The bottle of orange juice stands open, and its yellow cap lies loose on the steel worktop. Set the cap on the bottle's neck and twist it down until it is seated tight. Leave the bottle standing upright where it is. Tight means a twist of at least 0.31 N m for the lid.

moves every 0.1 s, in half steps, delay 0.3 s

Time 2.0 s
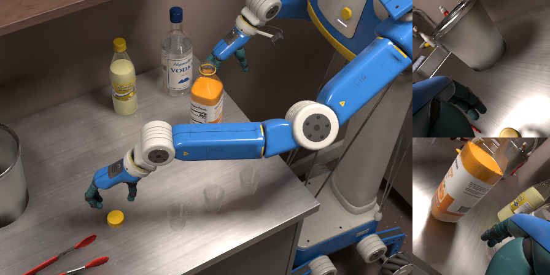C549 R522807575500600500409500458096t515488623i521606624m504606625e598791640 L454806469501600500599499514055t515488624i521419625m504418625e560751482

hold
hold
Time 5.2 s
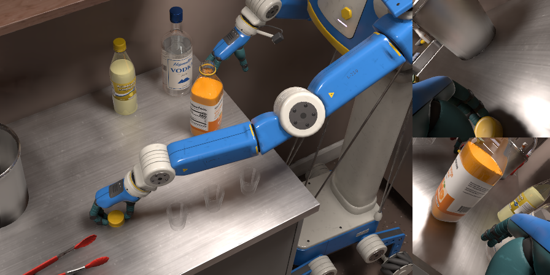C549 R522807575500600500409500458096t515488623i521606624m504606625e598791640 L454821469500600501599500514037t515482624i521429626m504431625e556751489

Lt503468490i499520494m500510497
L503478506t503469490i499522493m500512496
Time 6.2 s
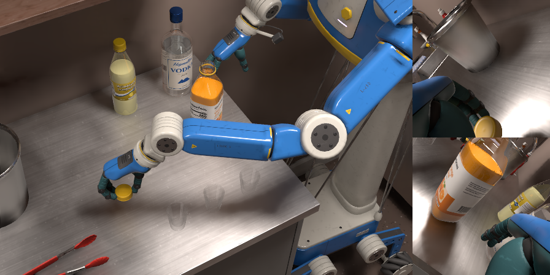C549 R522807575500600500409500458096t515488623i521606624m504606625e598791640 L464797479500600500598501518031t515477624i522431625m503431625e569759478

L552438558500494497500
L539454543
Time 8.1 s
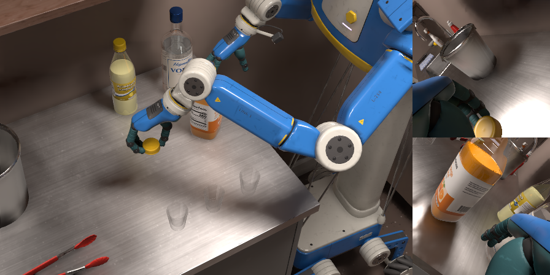C549 R522807576500600500409500458096t515488623i521606624m504606625e600790638 L475783493500600501597499523031t515477624i522431625m504431625e575761473

R487496527 L487496527 B498515500
R485498528 L487496529t504464487m501514495 B498516500
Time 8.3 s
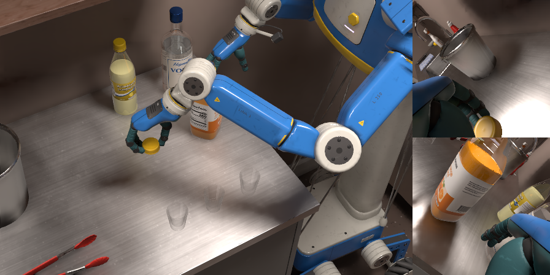C549 R522807576500600500409500458096t515488623i521606624m504606625e601790637 L475783493501600501597499523031t515477624i522431625m504431625e574761472

R484498529 L485496531 B499517500
R484498529 L484498529 B498518500
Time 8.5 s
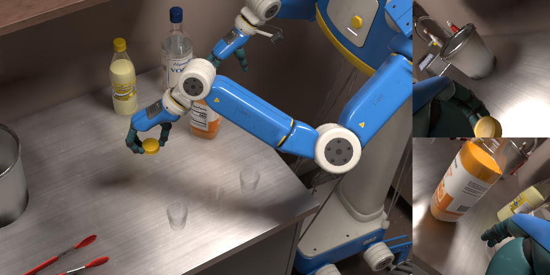C549 R522807576500600500409500458096t515488623i521606624m504606625e602790636 L476783493501600501597499523031t515477624i522431625m504431625e574761471

R484498529 L484498529 B498518500
R485498531 L484498529 B498518500
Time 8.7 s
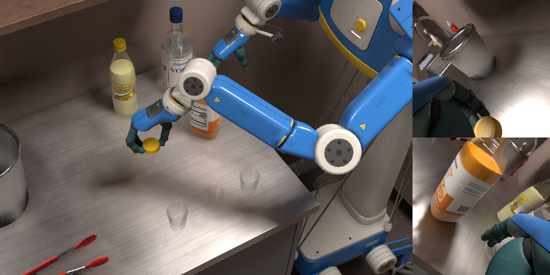C549 R522807576500600500409500458096t515488623i521606624m504606625e603789635 L476783493501600501597499523031t515477624i522431625m504431625e574760470

R485496531 L487496529 B498517500
R485496531 L485496531 B498517500
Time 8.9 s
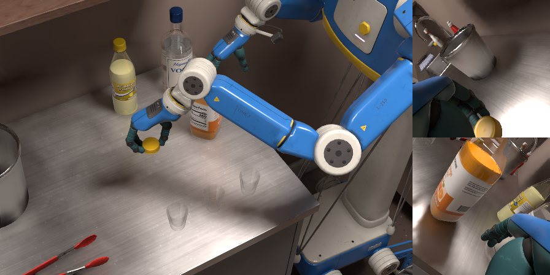C549 R522807575500600500409500458096t515488623i521606624m504606625e604789634 L475783493501600501597499523031t515477624i522431625m504431625e574759469

R484498529 L485496531 B498517500
R484498529 L484496529 B499516500
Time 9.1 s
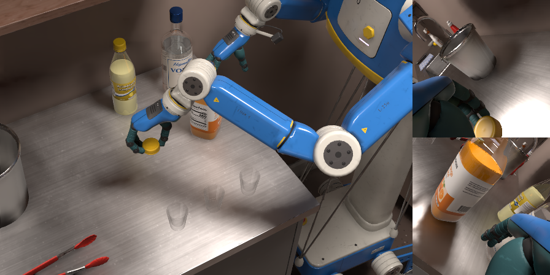C549 R522807575500600500409500458096t515488623i521606624m504606625e605788633 L476783493501600501597499523031t515477624i522431625m504431625e574759468

R485498528 L485496528 B499516500
R487496527 L487498527 B498515500
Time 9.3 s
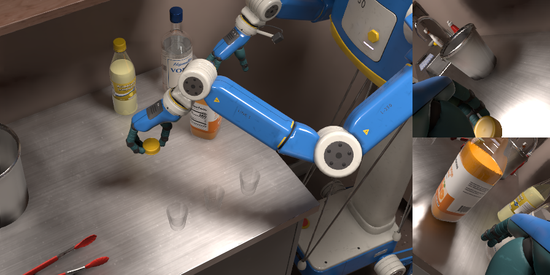C549 R522807575500600500409500458096t515488623i521606624m504606625e607788631 L476783493501600501597499523031t515477624i522431625m504431625e574758467

R488498525 L487498524 B498515500
R490496524 L490496524 B499514500
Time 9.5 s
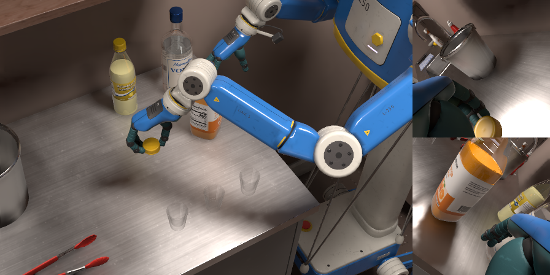C549 R522807575500600500409500458096t515488623i521606624m504606625e607787630 L475783493501600501597499523031t515477624i522431625m504431625e574757467

R490498521 L491494522 B499513500
R490498518 L493498518 B499511500
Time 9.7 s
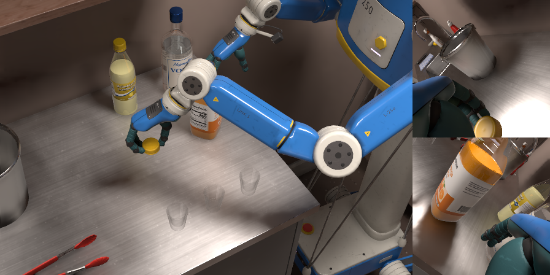C549 R522807575500600500409500458096t515488623i521606624m504606625e608787629 L476783493501600501597499523031t515477624i522431625m504431625e574756466

R490498518 L491498517 B499510500
R493496515 L493496515 B499509500
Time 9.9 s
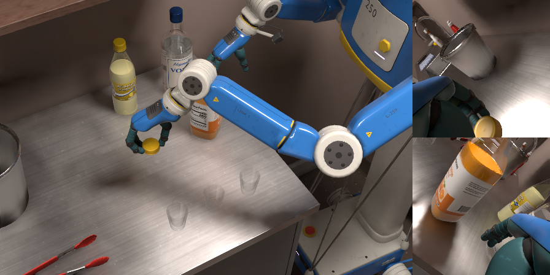C549 R522807575500600500409500458096t515488623i521606624m504606625e609786628 L476783493500600501597499523031t515477624i522431625m504431625e574756466

R495498513 L494496514 B499507500
R498498510 L498496510t505464487 B499505500
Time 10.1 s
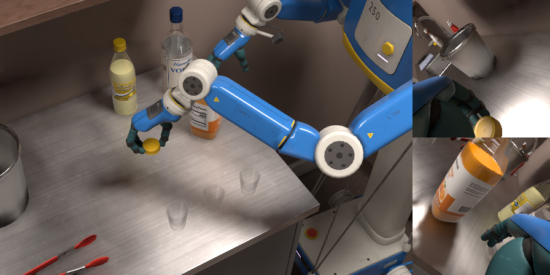C549 R522807575500600500409500458096t515488623i521606624m504606625e610786627 L476783492501600501597499523031t515477624i522431625m504431625e574755465

R498498507 L498498507 B500504500
hold
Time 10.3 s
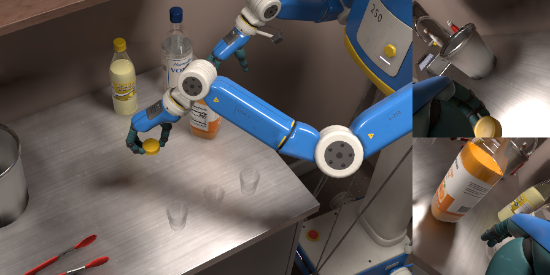C549 R522807575500600500409500458096t515488623i521606624m504606625e610786627 L476783492501600501597499523031t515477624i522431625m504431625e574754465

R500496503 B500501500
hold
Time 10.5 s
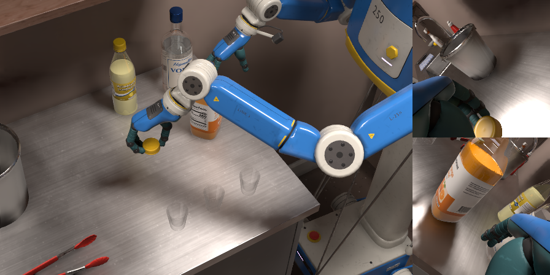C549 R522807575500600500409500458096t515488623i521606624m504606625e611785626 L476783492500600501597499523031t516477624i522431625m504431625e574754465

hold
R503498500
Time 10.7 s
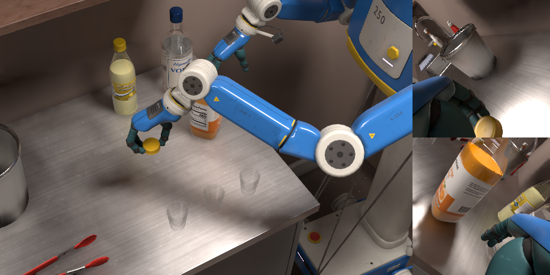C549 R522807575500600500409500458096t515488623i521606624m504606625e610785626 L476783492500600501597499523031t517477624i522431625m504431625e574754465

hold
hold
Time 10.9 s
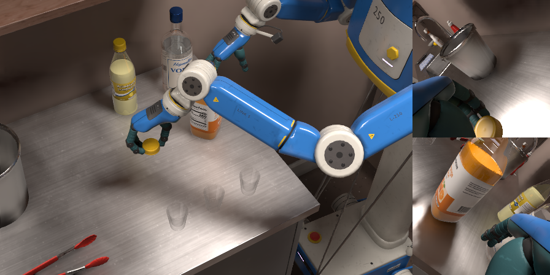C549 R522807575500600500409500458096t515488623i521606624m504606625e611785626 L475783492501600501597499523031t517477624i522431625m504431625e574754465

hold
R503492494486508500500 L511484512e499492493
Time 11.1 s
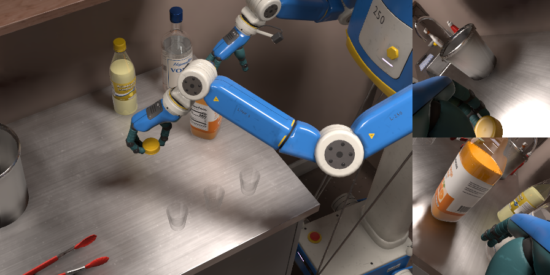C549 R522807576500600500409500458096t515488623i521606624m504606625e611785626 L476783493500600501597499523031t517477624i522431625m504431625e574754465

R504486490472514499500 L521472525e496486487
R506484489463518499500 L530458537e493482487
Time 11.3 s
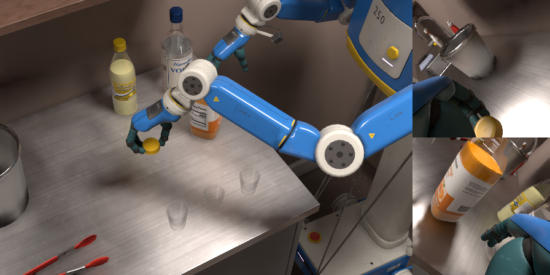C549 R522807575500600500409500458096t515488623i521606624m504606625e611785626 L476783493501600501597499523031t517477624i522431625m504431625e574754465

R506484489465518501500 L534456545500498500500e489476488
R505486487465520501500 L536452546500496500500e487476495
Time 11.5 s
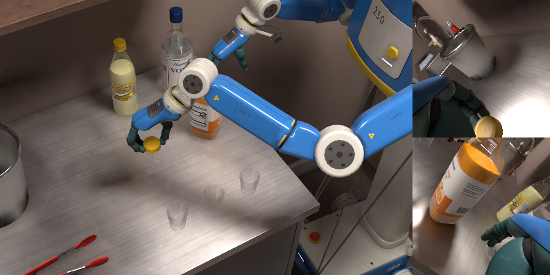C549 R522806574500599488407496464096t515488623i521606624m504606625e613785625 L478780496500600500597500523031t517477624i522431625m504431625e574753463

R505486487465520501500e533496488 L533454543500494500500e486472497
R503486489463518499500e530488505 L533454546t502464487e483464494
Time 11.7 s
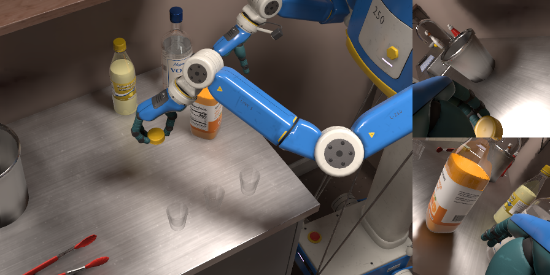C549 R522805573500598479405493469096t515488623i521606624m504606625e617786622 L480777499500600500597500523031t517477624i522431625m504431625e573751462

R503488489465518498500e527484516 L534454547500496500500e479452490
R505488487466518499500e528484512 L534454547500496500500e478444491
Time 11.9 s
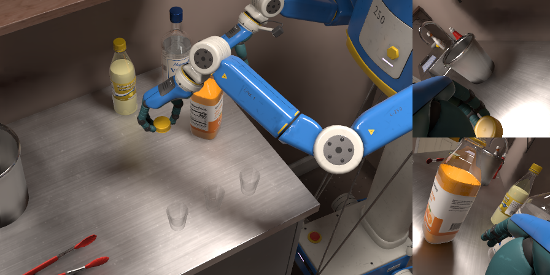C549 R522803571498594467403489477096t515488623i521606624m504606625e621786620 L483772504500600500597500525031t517477624i522431625m504431625e572749462

R506488486465518501500e533488499 L536456546501496499500e478442494
R507486487465518501500e532486502 L537456548501496499500e479446501
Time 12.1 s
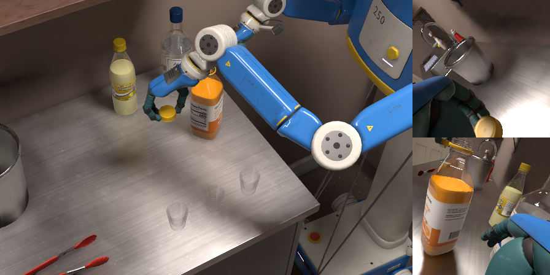C549 R522802570496590456402488484096t515488623i521606624m504606625e624784622 L486768509500600500597500526031t516477624i522431625m504431625e570744461

R505486487463520499500e530486502 L537460548500496500500e480450508
R506488486463520499500e525484509 L537464550500496500500e479446512
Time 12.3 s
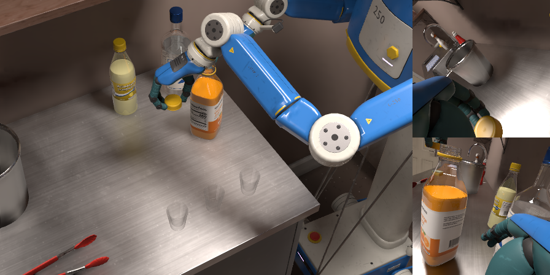C549 R522801567492582443401486494096t515488623i521606624m504606625e627782622 L490763515500600501596500528031t516477624i522431625m504431625e568738460

R506490486463518499500e527486505 L537468553500496500500e480440514
R506488486465518501500e524484508 L541474555500496500500e481438518
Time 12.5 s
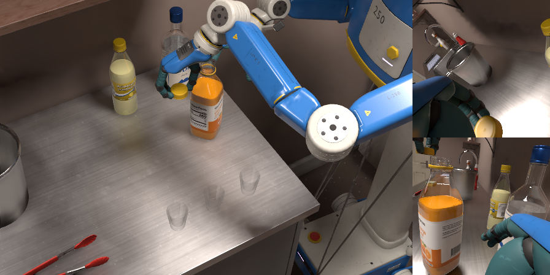C549 R522799566489576436401486500096t515488623i521606624m504606625e630781622 L493760518500600500596500529031t516477624i522431625m504431625e566733460

R506488486465518501500e523486501 L543482556500496500500e483440522
R507490485465518501500e520488503 L541494555501496499500e484444527
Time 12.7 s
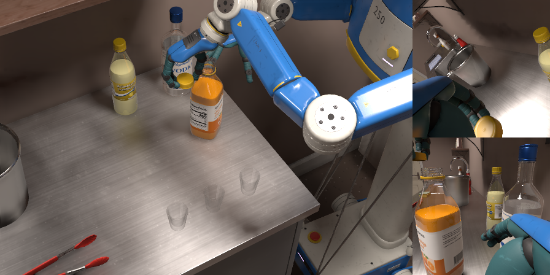C549 R522798564484565426401488510096t515488623i521606624m504606625e633779623 L497757525499600500595501531031t516477624i522431625m504431625e564728461

R506490483463518499500e518490499 L540502553501496499500e487448529
R506488483465520498500e516490499 L533510546e489458527
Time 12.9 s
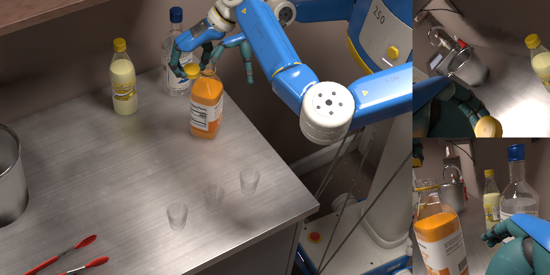C549 R523797563480558421402489516096t515488623i521606624m504606625e635778623 L500756529499600500595501532031t516477624i522431625m504431625e562722463

R506488483466518499500e516494490 L526514536e492468524
R506488480467516501500e517500478 L521518525e495486518
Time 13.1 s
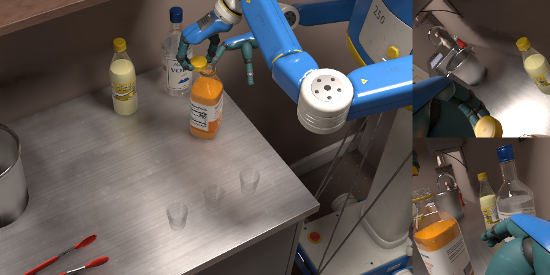C549 R523796561474545415404492525096t515488623i521606624m504606625e637777623 L505756536500600500594500534031t516477624i522431625m504431625e561716466

R506486480472514499500e518504466 L515516516500500500500
R505488485483510500500e512504475 L508510506
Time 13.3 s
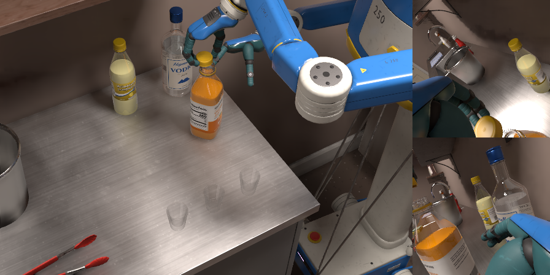C549 R523795560470538412405495531096t515488623i521606624m504606625e639776623 L507758539500600500594500534031t516477624i522431625m504431625e560713468

Re504502490 L506502500
hold
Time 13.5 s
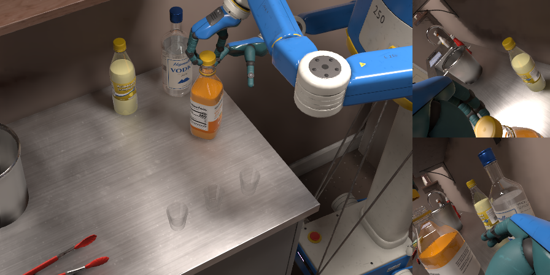C549 R523793557464527411407500537096t515488623i521606624m504606625e641776619 L508760541500600500594500534031t516477624i522431625m504431625e560712470

hold
hold
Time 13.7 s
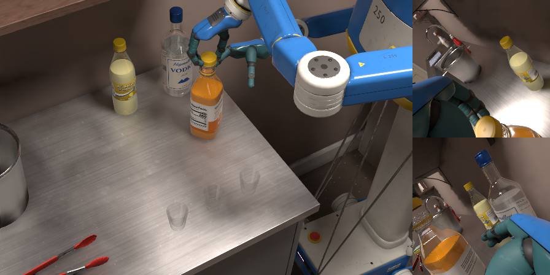C549 R523792557463526411407500538096t515488623i521606624m504606625e641776618 L508760541500600500594500534031t516477624i522431625m504431625e560713470

hold
hold
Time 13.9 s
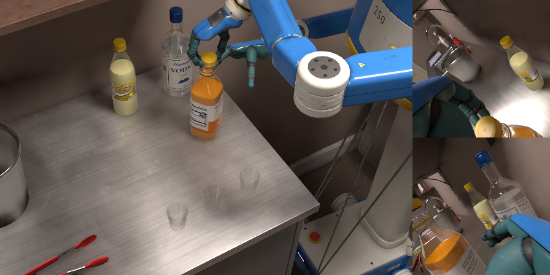C549 R523793557463526411407500538096t515488623i521606624m504606625e641776618 L508760541500600500594500534031t516477624i522431625m504431625e560713470

R506496497 L503496494
R506494497
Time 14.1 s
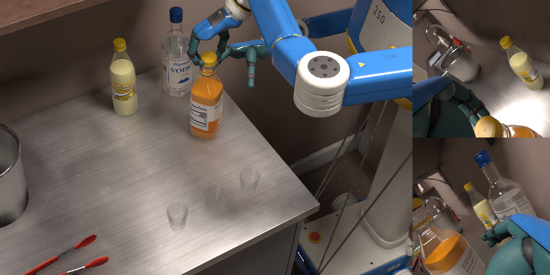C549 R523793557463526411407500538096t515488623i521606624m504606625e641776618 L508760542500600500594500534031t516477624i522431625m504431625e560713470

hold
L504498499
Lt501464487m501514494
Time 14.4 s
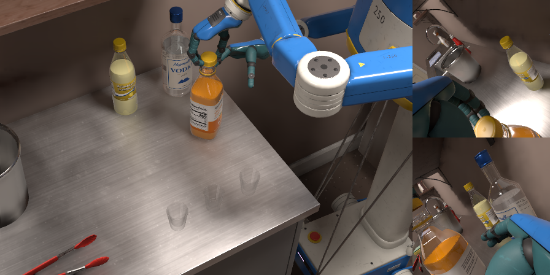C549 R523792557464526411407500538096t515488623i521606624m504606625e642776618 L508760541500600500594500534031t516477624i522431625m504431625e560713470

hold
R492500491
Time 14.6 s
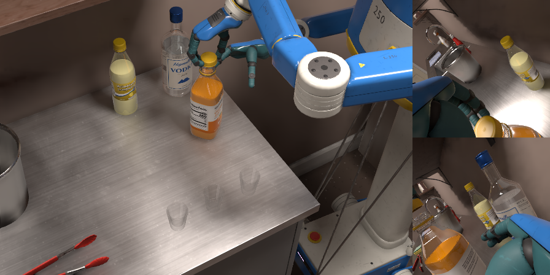C549 R523792557464526411407500538096t515488623i521606624m504606625e642776618 L508760541500600500594500534031t516477624i522431625m504431625e560713470

R467508477
R444514459
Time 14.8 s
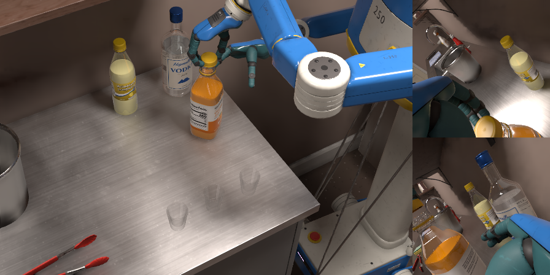C549 R523792557464526411407500538096t515488623i521606624m504606625e642776618 L508760541500600500594500534031t515478624i522431625m504431625e560713470

R438520441
R445520434500500500500e442544442 Lt505464486
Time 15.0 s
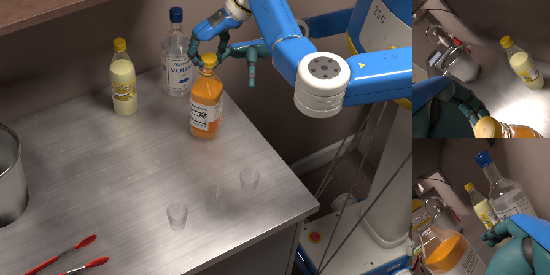C549 R521793555464526411407500538096t515488623i521606624m504606625e639779615 L509760541500600500594500534031t514478624i522431625m504431625e560713470

R465514443e457528455
R484506463e475516468
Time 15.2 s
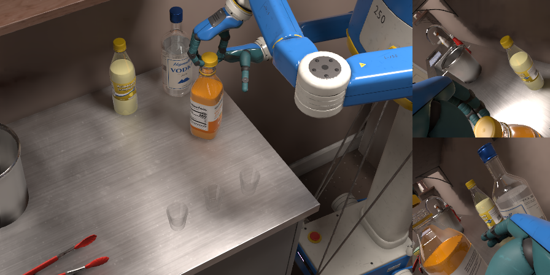C549 R514795550464526410407500538096t515488623i521606624m504606625e633784608 L508760541500600500594500534031t514478624i522431625m504431625e560713470

R496500482e492506477
Re497502491
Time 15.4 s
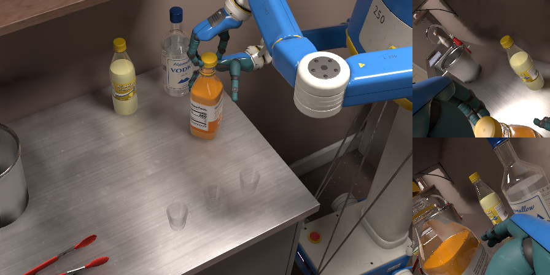C549 R509797544464526410407500537096t515488623i521606624m504606625e628788604 L508761541500600500594500534031t515478624i522431625m504431625e560713470

hold
hold
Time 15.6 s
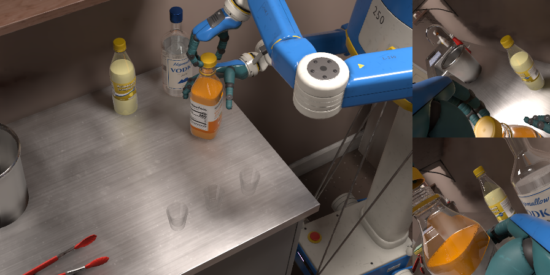C549 R508798541464526410407500537096t515488623i521606624m504606625e627788602 L508761541500600500594500534031t515478624i522431625m504431625e560713470

hold
hold
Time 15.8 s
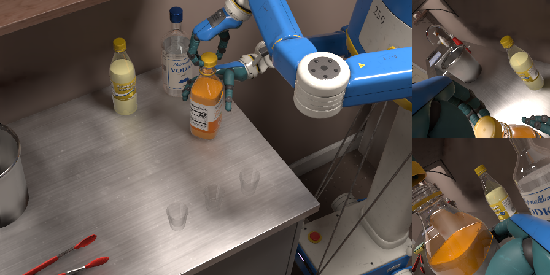C549 R508798541464526410407500538096t515488623i521606624m504606625e627788601 L509760541500600500594500534031t515478624i522431625m504431625e560713470

Rt500504501i500495501m500495500
hold
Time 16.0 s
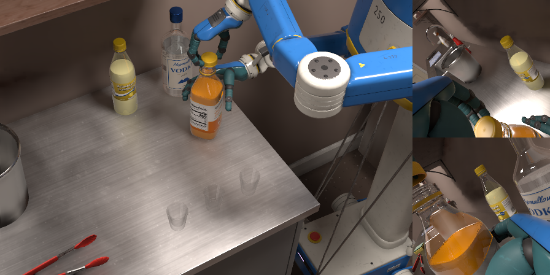C549 R508798541464526410407500538096t515488623i521606624m504606625e627788601 L508760541500600500594500534031t515478624i522431625m504431625e560713470

Rt500504501i500493501m500495500
Rt500506500i500495500m500495500
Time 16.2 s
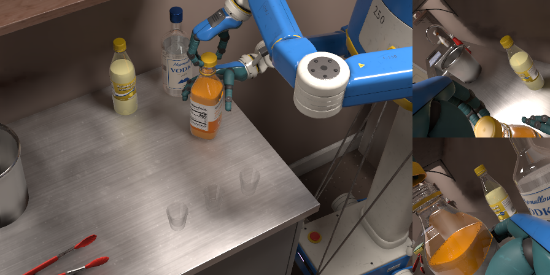C549 R508798541464526410407500538096t515490624i521602625m504603625e627788601 L508760541500600500594500534031t515478624i522431625m504431625e560713470

Rt500506500i500495500m500495500
Rt500505500i500496500m500495500
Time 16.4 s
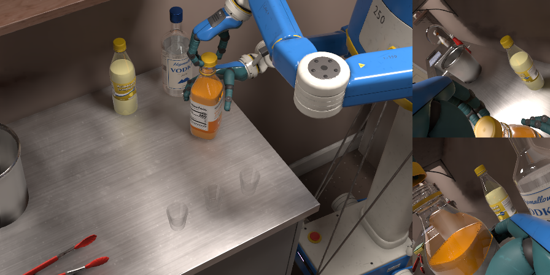C549 R508798541464526410407500538092t515493624i521598626m504601625e627788601 L508760541500600500594500534031t515478624i522431625m504431625e560713470

Rt500505500i500496500m500495500
Rt500506500i500496500m500495500
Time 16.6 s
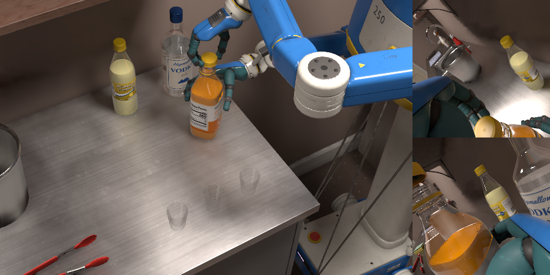C549 R508798541464526410407500538085t515497624i521596626m504598625e627788601 L508760541500600500594500534031t515478624i522431625m504431625e560713470

Ri500496500m500495500
Rt500505500i500496500m500495500
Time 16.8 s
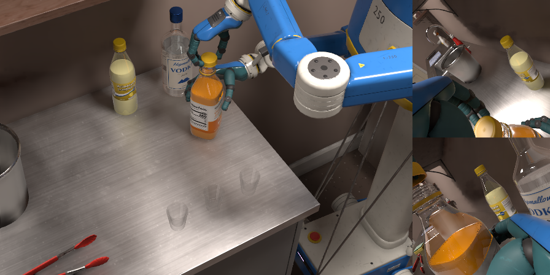C549 R508798541464526410407500538080t515499624i521593626m504595625e627788601 L508760541500600500594500534031t515478624i522431625m504431625e560713470

Rt500505500i500496500m500495500
Rt500501500i500501500m500499500
